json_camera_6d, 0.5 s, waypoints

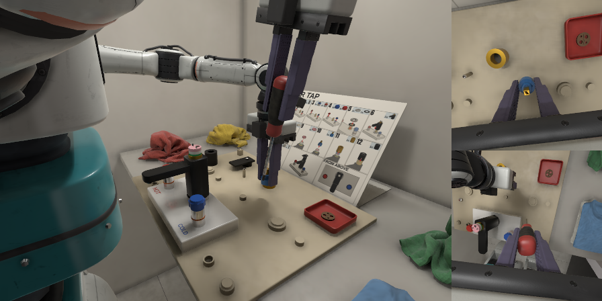R 87 -70 391, -9 85 52, 52 49 -70, 29. L 111 73 633, 2 93 36, 53 30 -79, 32. Base. Camera 382, -2 -93 -36
{"right": {"position": [0.087, -0.070, 0.391], "rotation": [0.848, -0.207, 0.488, 0.522, 0.489, -0.699], "gripper": 0.029}, "left": {"position": [0.111, 0.073, 0.633], "rotation": [0.848, -0.210, 0.487, 0.530, 0.299, -0.794], "gripper": 0.032}, "base": [0.000, 0.000, 0.000]}

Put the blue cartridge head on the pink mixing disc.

{"right": {"position": [0.087, -0.070, 0.391], "rotation": [0.848, -0.207, 0.488, 0.521, 0.490, -0.698], "gripper": 0.000}, "left": {"position": [0.053, -0.045, 0.586], "rotation": [0.847, -0.208, 0.489, 0.531, 0.299, -0.793], "gripper": 0.000}, "base": [0.000, 0.000, 0.000]}
